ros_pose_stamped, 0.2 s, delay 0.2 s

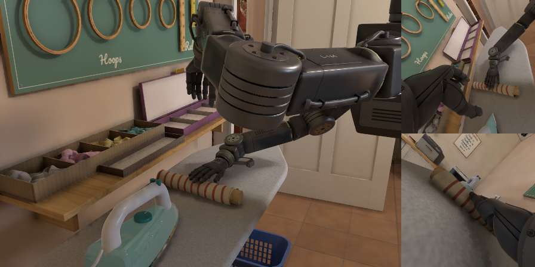R 502 56 866, 5 53 -84, 7 84 54, 26, tips 47 87 62, 23 122 80, 4 129 86, -14 122 81, -33 103 71. L 433 196 1195, 0 0 -100, -70 71 0, 62, tips 12 -2 104, 18 -77 106, 3 -76 105, -11 -76 103, -23 -76 91. Base. Camera 37 911 1366, 48 -82 -30, -87 -50 0
right_pose: {position: {x: 0.5022, y: 0.0563, z: 0.8660}, orientation: {x: 0.040, y: 0.959, z: 0.279, w: 0.016}}
right_gripper: {position: 0.0257}
right_thumb: {thumb_x: 0.0468, thumb_y: 0.0871, thumb_z: 0.0622}
right_index: {index_x: 0.0228, index_y: 0.1218, index_z: 0.0800}
right_middle: {middle_x: 0.0038, middle_y: 0.1290, middle_z: 0.0856}
right_ring: {ring_x: -0.0145, ring_y: 0.1223, ring_z: 0.0809}
right_little: {little_x: -0.0331, little_y: 0.1034, little_z: 0.0714}
left_pose: {position: {x: 0.4332, y: 0.1962, z: 1.1947}, orientation: {x: 0.380, y: -0.925, z: -0.002, w: 0.001}}
left_gripper: {position: 0.0618}
left_thumb: {thumb_x: 0.0122, thumb_y: -0.0020, thumb_z: 0.1044}
left_index: {index_x: 0.0176, index_y: -0.0766, index_z: 0.1056}
left_middle: {middle_x: 0.0033, middle_y: -0.0762, middle_z: 0.1053}
left_ring: {ring_x: -0.0107, ring_y: -0.0762, ring_z: 0.1026}
left_little: {little_x: -0.0229, little_y: -0.0764, little_z: 0.0912}
base: {forward: 0.0000, left: 0.0000, turn_left: 0.000}

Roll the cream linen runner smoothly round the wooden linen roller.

right_pose: {position: {x: 0.5051, y: 0.0848, z: 0.8647}, orientation: {x: 0.041, y: 0.960, z: 0.276, w: 0.016}}
right_gripper: {position: 0.0243}
right_thumb: {thumb_x: 0.0477, thumb_y: 0.0869, thumb_z: 0.0626}
right_index: {index_x: 0.0228, index_y: 0.1189, index_z: 0.0839}
right_middle: {middle_x: 0.0037, middle_y: 0.1283, middle_z: 0.0860}
right_ring: {ring_x: -0.0145, ring_y: 0.1207, ring_z: 0.0835}
right_little: {little_x: -0.0336, little_y: 0.1029, little_z: 0.0721}
left_pose: {position: {x: 0.4334, y: 0.1963, z: 1.1946}, orientation: {x: 0.380, y: -0.925, z: -0.002, w: 0.001}}
left_gripper: {position: 0.0619}
left_thumb: {thumb_x: 0.0123, thumb_y: -0.0018, thumb_z: 0.1043}
left_index: {index_x: 0.0175, index_y: -0.0761, index_z: 0.1056}
left_middle: {middle_x: 0.0033, middle_y: -0.0757, middle_z: 0.1053}
left_ring: {ring_x: -0.0107, ring_y: -0.0759, ring_z: 0.1026}
left_little: {little_x: -0.0232, little_y: -0.0773, little_z: 0.0912}
